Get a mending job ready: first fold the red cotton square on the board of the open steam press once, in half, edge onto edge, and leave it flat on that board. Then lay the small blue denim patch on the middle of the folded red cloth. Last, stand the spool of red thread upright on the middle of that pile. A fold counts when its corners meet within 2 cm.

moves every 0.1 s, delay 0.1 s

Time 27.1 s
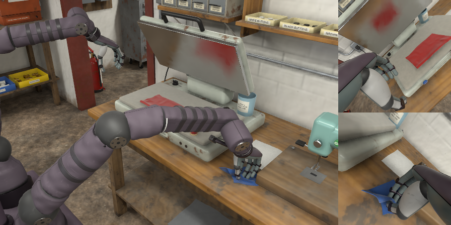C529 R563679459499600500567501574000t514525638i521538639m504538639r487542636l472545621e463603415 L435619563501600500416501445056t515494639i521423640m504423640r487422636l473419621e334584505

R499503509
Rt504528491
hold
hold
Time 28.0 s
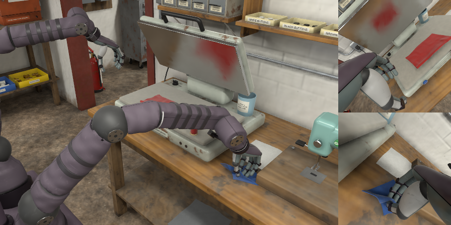C529 R564679462500600500575500566000t514526638i521538639m504539639r487542636l472545621e461602418 L435619563501600500416501445056t515494639i521423640m504423640r487422636l473419621e334584505

R492511510501501501500
R491512511501502501500
R490512511
R489512513
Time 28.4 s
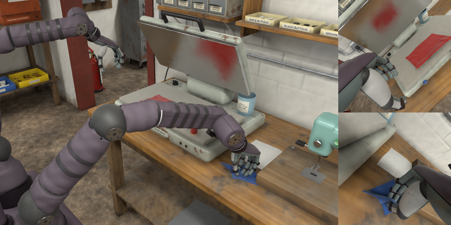C529 R563679463501600500576500565000t512526638i521538639m503540639r487542636l472545621e460601418 L435619563501600500416501445056t515494639i521423640m504423640r487422636l473419621e334584505

R489512513501501501500
R489512514t506527491
R489512514
hold
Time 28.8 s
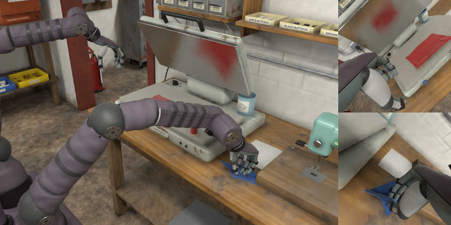C529 R562679464501600499577500564000t510527638i521537639m503541639r487542636l472545621e459600419 L435619563501600500416501445056t515494639i521423640m504423640r487422636l473419621e334584505

hold
hold
R490512513502501502500
R488512516
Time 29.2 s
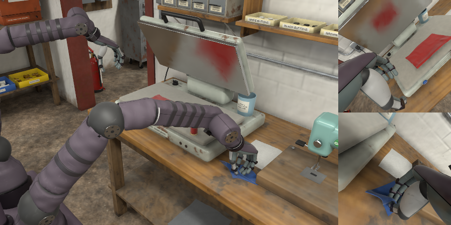C529 R562679464502600499577499564000t509528638i520536638m503542639r487542636l472545621e459600419 L435619563501600500416501445056t515494639i521423640m504423640r487422636l473419621e334584505

R487512519502502502500
R485513521
R485512523501501503500
R484513523501501503500
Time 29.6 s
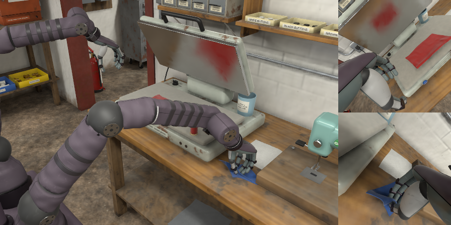C529 R561679466502600499579499562000t506528637i520535638m503543639r487543636l472545621e457600421 L435618563501600500416501445056t515494639i521423640m504423640r487422636l473419621e334584505

R484513523502501503500
R484512521
L499500501
hold
